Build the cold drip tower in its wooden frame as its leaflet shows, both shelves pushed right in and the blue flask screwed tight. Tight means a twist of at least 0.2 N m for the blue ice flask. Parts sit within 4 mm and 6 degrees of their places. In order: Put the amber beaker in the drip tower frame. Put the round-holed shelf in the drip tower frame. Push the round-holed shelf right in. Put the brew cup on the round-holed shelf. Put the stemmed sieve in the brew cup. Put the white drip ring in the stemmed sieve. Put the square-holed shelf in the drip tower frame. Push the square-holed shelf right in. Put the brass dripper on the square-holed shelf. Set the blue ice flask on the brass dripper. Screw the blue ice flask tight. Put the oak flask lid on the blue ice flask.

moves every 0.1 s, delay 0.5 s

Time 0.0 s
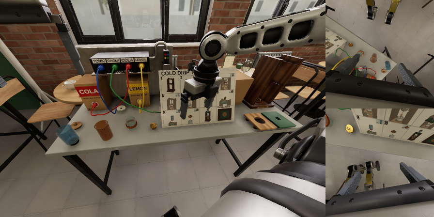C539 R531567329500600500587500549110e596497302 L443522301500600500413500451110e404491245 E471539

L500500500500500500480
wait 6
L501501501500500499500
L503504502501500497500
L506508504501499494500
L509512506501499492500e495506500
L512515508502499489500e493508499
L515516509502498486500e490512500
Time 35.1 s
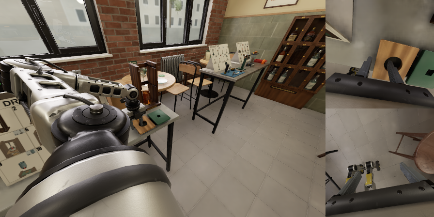C535 R599569199500600500550500413110e573498134 L463612362500600499579501561044e413526320 E560535

L500500500500500500460
L500500500500500500462
hold
hold
hold
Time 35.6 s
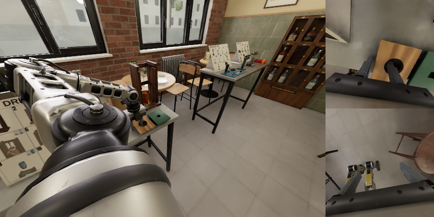C535 R599569199500600500550500413110e573499134 L463614362500600499579500561044e414526322 E560535

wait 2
L501495500
L501488500e497501495
L500478499e494500491
L499472499e493497489
L500477499e496496493
L500486499e498498496
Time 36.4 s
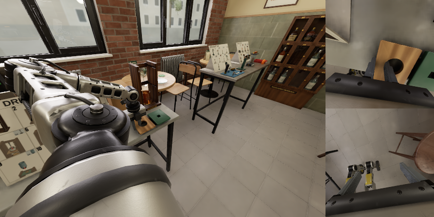C535 R599569199500600500550500413110e573498134 L463614362500600499579500561023e414526321 E560535

L500492500e499499498
Le499501499
hold
hold
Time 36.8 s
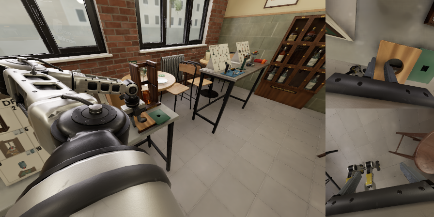C535 R599569199500600500550500413110e573498134 L463603362500600500579500561023e411524318 E560535

R500500500
R500496500e500496500 L500496500e500496500
R500489500e500489500 L500490500e500489500
R500483500e500482500 L500483500e500482500
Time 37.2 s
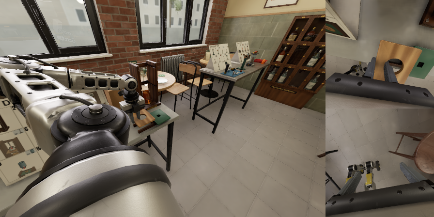C535 R599569199500600500550500413110e573498134 L463600362500600499579500561023e411525317 E560535

R500478500e499479500 L500477500e500479499
R500474500e498479500 L500474500e499479498
R500478500e499481500 L500478500e499481499
R500481500e500482500 L500481500e500482500
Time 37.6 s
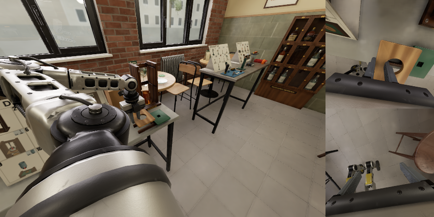C535 R599569199500600500550500413110e573498134 L463600362500600499579500561023e411525317 E560535

R500483500e501482500 L500483500e500482500
R500481500e500481500 L500481500e500481500
R500482500e500481500 L500482500e500481500
R500482500e500481500 L500481500e500481500
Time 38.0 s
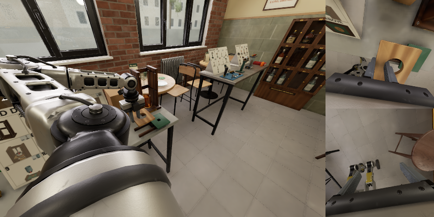C535 R599567199500600500550500413110e573499134 L463598362500600500579500561023e411525317 E560535

R500482500e500481500 L500481500e500481500
R500482499e500481500 L500481500e500482500
R500482499e501481500 L500483500e500481500
R500486500e502482500 L500486500e501480502
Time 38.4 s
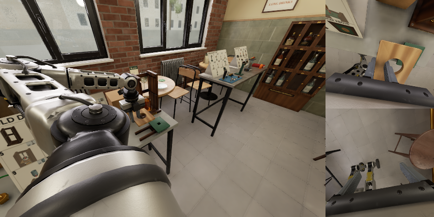C535 R599567199500600500550500413110e573499134 L463599362500600499579500561023e411525317 E560535

R500493500e502489501 L501492500
L500498500
hold
hold
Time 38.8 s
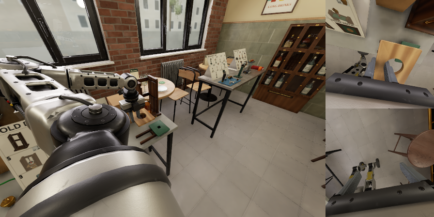C535 R599567199500600500550500413110e573498133 L463599362500600499579500561023e411524317 E560535

hold
L506500497500496500500
L514501494500491500500
L524503490501484500500
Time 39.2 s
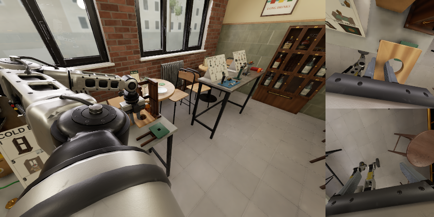C535 R599569199500600500550500413110e573498134 L463601362500600499579500561023e411524317 E560535

L532504490501477500500
L537506500500472500500
L539509512500469499500
R500500501 L539510523500468499500
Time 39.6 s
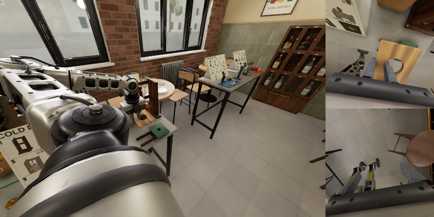C535 R599569199500600500550500413110e573499133 L465601361500600499576500565023e411524317 E560535

L538510529500467500500
L536509532500467500500
L532507533501467500500
L519506537501467499500
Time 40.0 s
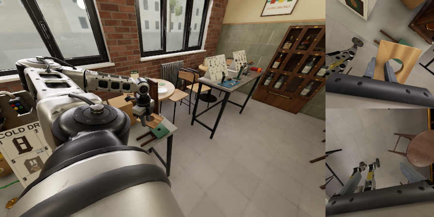C535 R599569199500600500550500413110e573498134 L481604361500600500542500591023e420527330 E560535

L505505541501467499500
L492504542501469500500
L485503539501473500500
L487502529501480500500
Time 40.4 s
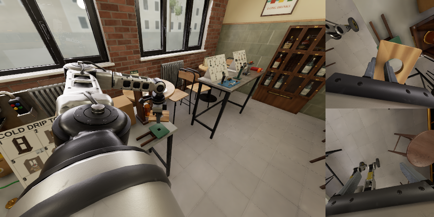C535 R599569199500600500550500413110e573498134 L497608374500600500493500600023e436533342 E560535

L492501518501488500500
L496500508500494500500
L498500503500498500500
hold
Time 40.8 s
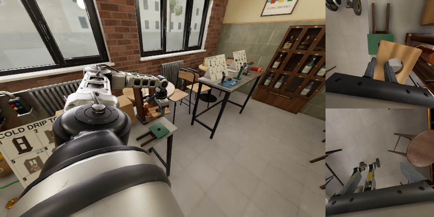C535 R599569199500600500550500413110e573498134 L497610390500600500453500588023e442536346 E560535

hold
L498498502
L496497504
L496498506
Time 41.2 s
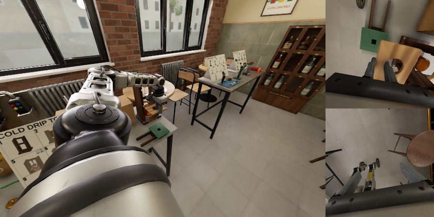C535 R599569199500600500550500413110e573498134 L493611397500600500439500579023e445537347 E560535

L496499506
L497499503
hold
hold
hold
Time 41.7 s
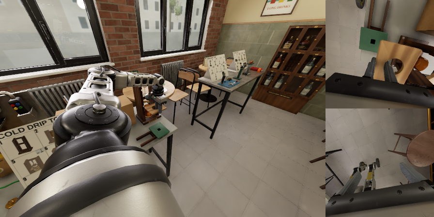C535 R599569199500600500550500413110e573498134 L492610398500600500439500579023e445537347 E560535

hold
L500499501500499499500
L499499502
L498500503
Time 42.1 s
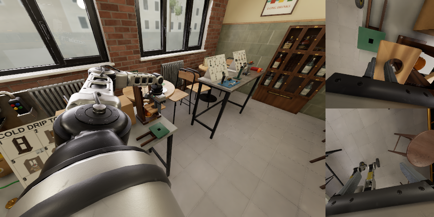C535 R599569199500600500550500413110e573498134 L491610399500600500439500580023e445537347 E560535

L497500503
L497500504
L496500504
L496500504500500500500
hold
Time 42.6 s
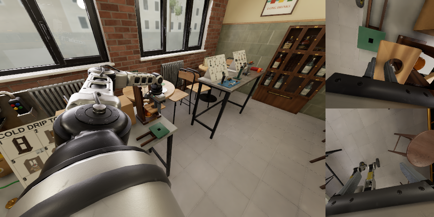C535 R599569199500600500550500413110e573498134 L491610400501600500439501579023e445537347 E560535

hold
L500499500
hold
hold
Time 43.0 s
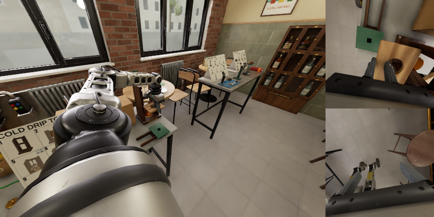C535 R599569199500600500550500413110e573498134 L489610402501600500439501579023e445537347 E560535

L497499504
L494499508
L491499512
L490499514
L489499514
L489499514
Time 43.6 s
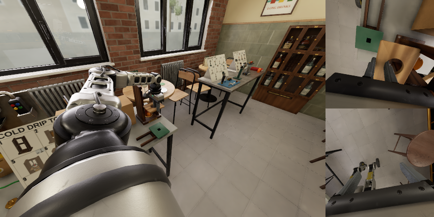C535 R599569199500600500550500413110e573498134 L489610402502600499439502579023e445537347 E560535

L489499515
L489499514
L490500512
L492501509501500500521
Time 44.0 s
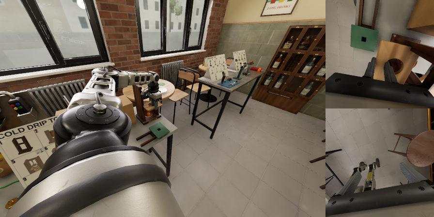C535 R599569199500600500550500413110e573498134 L485610407502600499439502579023e447538348 E560535

L496500505
hold
hold
hold
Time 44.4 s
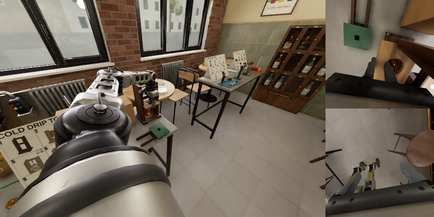C535 R599569199500600500550500413110e573498134 L480610414501600499439502579023e451540349 E560535

L500499500503500502500
L500498500507500506500
L500496500512500510500
L500494499516500513500
L501493498517500513500
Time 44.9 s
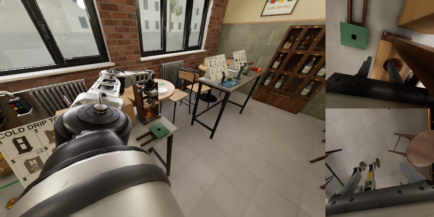C535 R599569199500600500550500413110e573498134 L479610415502600500439501579044e452540350 E560535

L501493499517500513500
L499494502515499512500
L497495504511499509500
L495497508506500505500
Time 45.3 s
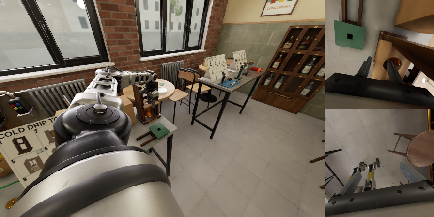C535 R599569199500600500550500413110e573498134 L479609415493599510440487579044e448538348 E560535

L492499511
L491500511
L493501509
L496500505
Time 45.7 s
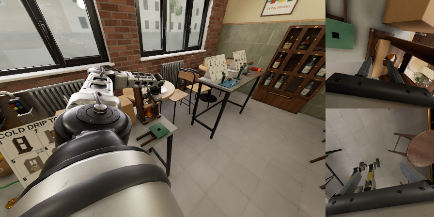C535 R599569199500600500550500413110e573498134 L479606415472589536445454570044e444537347 E560535

hold
L499500500501500500500
L500500500
hold
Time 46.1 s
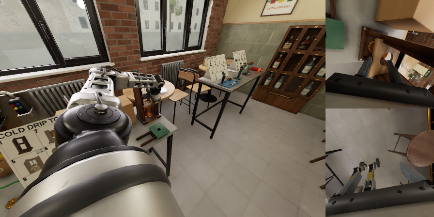C535 R599569199500600500550500413110e573498134 L476605419470587539447451569044e445537347 E560535

hold
hold
L500500501
L499501502
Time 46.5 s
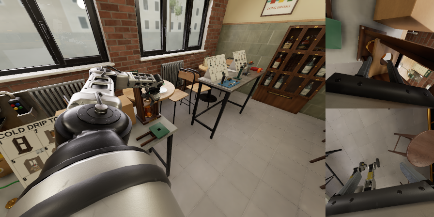C535 R599569199500600500550500413110e573498134 L475606420470587540447450568044e445537347 E560535

L498501502
L498500502
L498500503
L498500503
L498500503
L498500503
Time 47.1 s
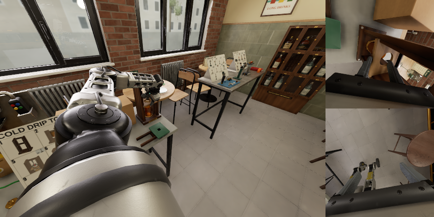C535 R599569199500600500550500413110e573498134 L475606421470587540447450568044e445537347 E560535

L498500502
hold
hold
L501495499
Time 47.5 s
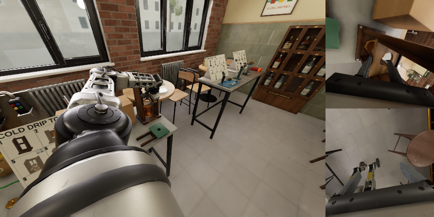C535 R599569199500600500550500413110e573498134 L474606422470587540447450568044e446538347 E560535

L504490494
L510483486
L516478479
L521478473
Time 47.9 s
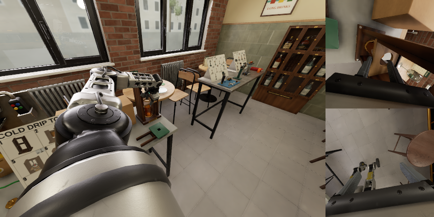C535 R599569199500600500550500413110e573498134 L474606422470587539447451569045e446538348 E560535

L524479470
L520472474
L514462481
L508451490
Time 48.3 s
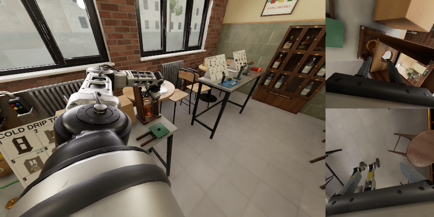C535 R599569199500600500550500413110e573498134 L478599417470587540447450568044e443536346 E560535

L503444498499500500540
L500447501499500500540
L499454501500500501540
L499468501500500501540
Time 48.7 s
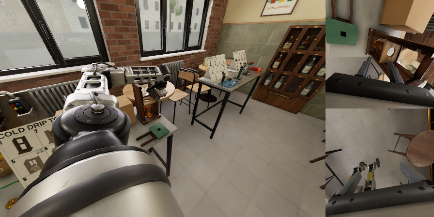C535 R599569199500600500550500413110e573498134 L487586406470587540447450568044e441534346 E560535

L499481501500500500540
L499492501500500500526
hold
hold
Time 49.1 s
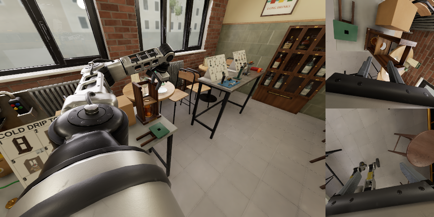C535 R599569199500600500550500413110e573498134 L487563405470587540447450569044e444533347 E560535

hold
hold
B500500504
B500500515
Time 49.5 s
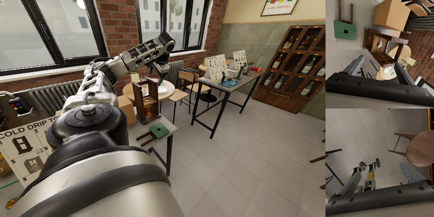C535 R599569199500600500550500413110e573498134 L487558405470587540447450569085e445533347 E560535

L500500500 B500500530
R500500501 L498500500 B500500544
L498500500500499500500 B500500556
B500500564
R500500501 L499500500 B500500568
B500500569
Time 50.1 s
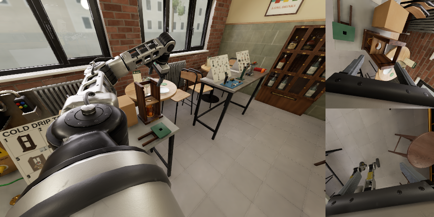C535 R599569199500600500550500413110e572498133 L487558405470587540447450569085e446533348 E560535

B500500565
B500500557
R500500499 L501500500 B500500546
B500500533
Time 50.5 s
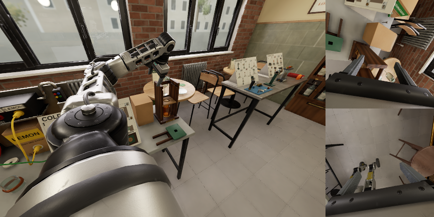C535 R599569200500600500550500413110e573498134 L486558405470587540446450568085e445533347 E560535

L501500500 B500500518
R500500499 B504500505
L502500500 B514500499
L503500500 B528500499
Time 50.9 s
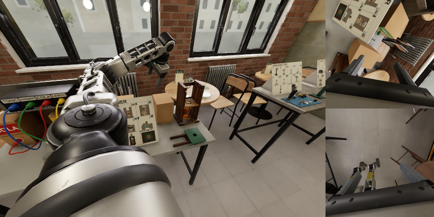C535 R599569200500600500550500413110e573498134 L486558405470587540446450568085e445533347 E560535

B541500501
B551500501
B557500501
B558500500
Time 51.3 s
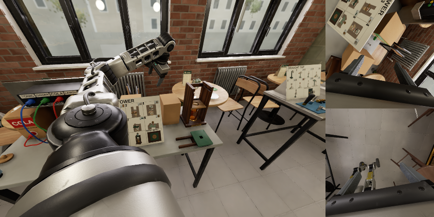C535 R599569199500600500550500413110e574498134 L487558405470587540446450568085e446533348 E560535

B555500500
B548500501
B537500501
B523500500
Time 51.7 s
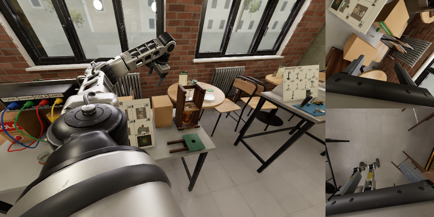C535 R599569199500600500550500413110e570498132 L487558405470587540447450568085e443533346 E560535

B509500500
B500500506
B498500515
B500500526
